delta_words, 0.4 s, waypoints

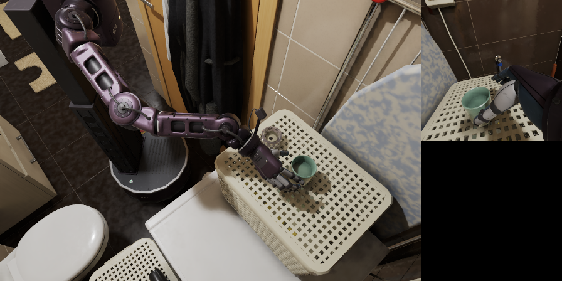R 181 672 313, 80 60 6, 19 -16 -97, 81, tips 13 -10 103, 17 86 105, 4 89 105, -10 90 102, -24 88 86. Camera 1011, -4 86 51, 100 4 0

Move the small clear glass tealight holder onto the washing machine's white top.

R left 37 up 24 away 9 tipnear 8 ccw 11 tipleft 12t500500500i500503498m500500500r500500500l500500500
